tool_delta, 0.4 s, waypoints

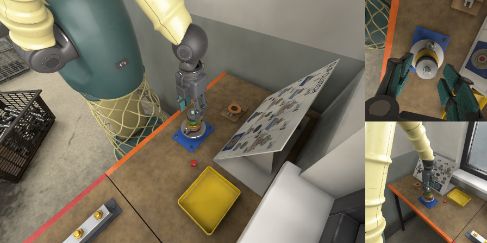R 3 435 393, 0 100 0, 74 0 -68, 56. Base. Camera 588, -6 79 61, 100 7 0

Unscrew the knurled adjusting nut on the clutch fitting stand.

R501501515500500500494 B500500500
